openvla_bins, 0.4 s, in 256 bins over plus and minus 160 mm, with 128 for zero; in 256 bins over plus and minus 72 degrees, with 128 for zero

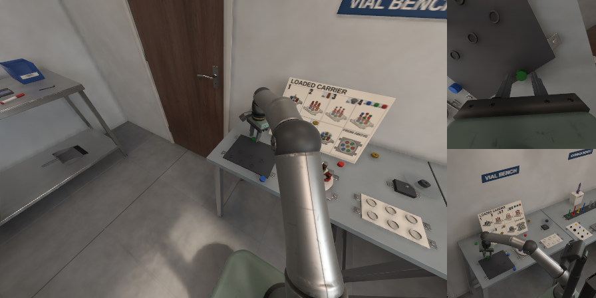R 164 -65 788, 0 69 72, -48 -63 60, 40. Base. Camera 557, 0 -69 -72

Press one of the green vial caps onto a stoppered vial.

128 131 132 128 128 128 92 128 128 128
